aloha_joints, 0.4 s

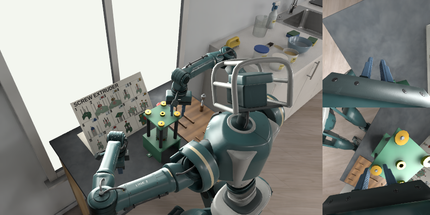R joints 112 13 -85 105 113 -94 -44, 332 22 254, 0 0 -100, 67 74 0, 38. L joints 115 79 -123 124 -92 80 101, 352 340 84, 1 0 -100, 84 -54 1, 22. Torso joints 356. Base. Camera -268 654 1090, 55 -49 -68, -65 -76 2
[2.006, 1.386, -2.146, 2.170, -1.598, 1.395, 1.761, 0.20, 1.948, 0.222, -1.483, 1.838, 1.968, -1.633, -0.760, 0.35, 0.356, 0.000, 0.000, 0.000]

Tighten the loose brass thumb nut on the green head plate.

[2.005, 1.386, -2.146, 2.169, -1.599, 1.394, 1.760, 0.20, 1.851, 0.209, -1.390, 1.840, 1.900, -1.719, -1.570, 0.35, 0.356, 0.000, 0.000, 0.000]
